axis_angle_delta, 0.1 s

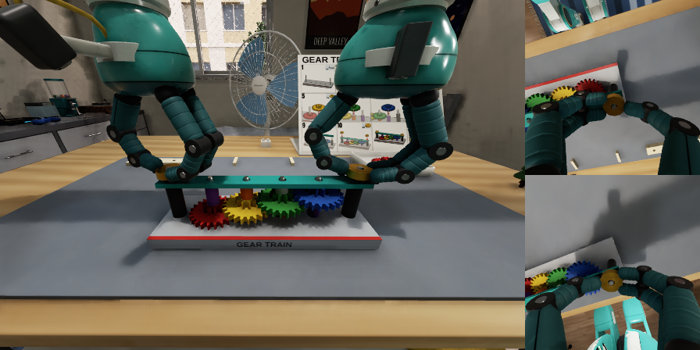R 378 -115 78, 0 0 -100, -31 -95 0, 20, tips 0 -22 129, 12 15 130, -12 14 130. L 379 108 80, 0 0 -100, 31 95 0, 20, tips 0 23 129, 12 -15 131, -12 -15 130. Base. Head 0 26. Camera 191 0 171, 90 0 -44, 0 -100 0

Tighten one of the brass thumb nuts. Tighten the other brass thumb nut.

right position: 0.0 0.0 0.1; rotation: 0.00 0.00 -1.00 21.3; gripper: 0.4; thumb: 0.0 1.3 -0.6; index: 0.0 -1.1 -0.6; middle: 0.0 -1.0 -0.5
left position: 0.0 0.1 -0.1; rotation: 0.00 0.00 -1.00 21.4; gripper: 0.5; thumb: 0.0 -1.5 -0.7; index: 0.0 1.3 -0.7; middle: 0.0 1.3 -0.6
head: 0.1 -0.1
